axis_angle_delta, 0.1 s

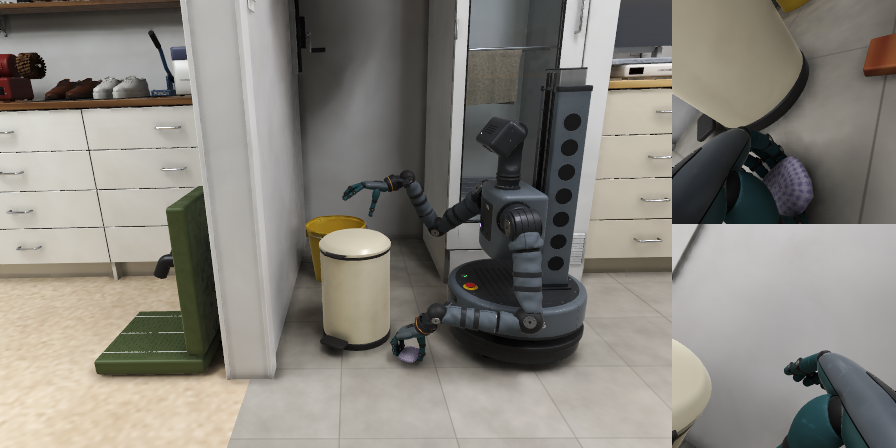R 531 -249 433, 57 16 -80, 81 5 59, 96, tips 15 -13 123, 21 106 124, 4 106 125, -12 107 122, -28 105 102. L 369 130 23, -2 -3 -100, -75 67 0, 57, tips 16 -11 124, 21 -82 125, 4 -85 125, -13 -82 122, -28 -80 110. Camera 549 1454 898, 4 -95 -30, -100 -3 -3

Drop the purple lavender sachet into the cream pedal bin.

right position: -2.3 4.5 0.5; rotation: -0.11 0.06 0.99 8.6; thumb: 0.0 -0.1 0.0; index: 0.0 0.0 0.0; middle: 0.0 0.0 0.0; little: 0.0 -0.1 0.0
left position: 0.0 0.1 -0.6; rotation: -0.21 -0.48 0.85 0.2; gripper: 4.2; thumb: 0.0 -0.4 0.0; index: 0.0 0.5 0.0; middle: 0.0 -0.1 0.0; ring: 0.0 0.1 0.0; little: 0.0 0.0 0.0
